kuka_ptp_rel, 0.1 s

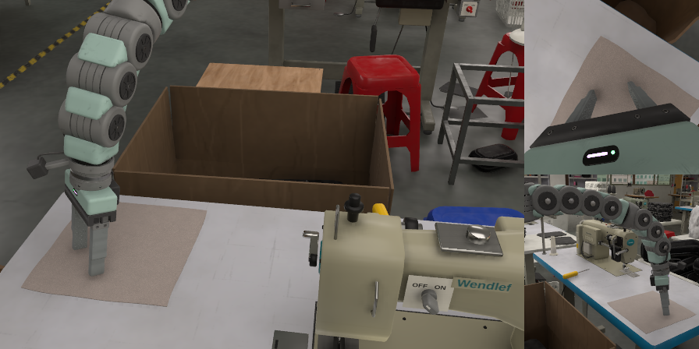R joints 16 32 -1 -7 -7 -20 36, 804 -216 16, 15 -16 -98, -73 -69 0, 70. Torso joints 190. Base. Camera 1448 181 641, -83 -12 -55, -14 99 0

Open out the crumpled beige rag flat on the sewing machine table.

PTP_REL {A1 -0.06, A2 0.33, A3 0.00, A4 -0.08, A5 0.13, A6 -0.20, A7 -0.08}
GRIP(70.0)
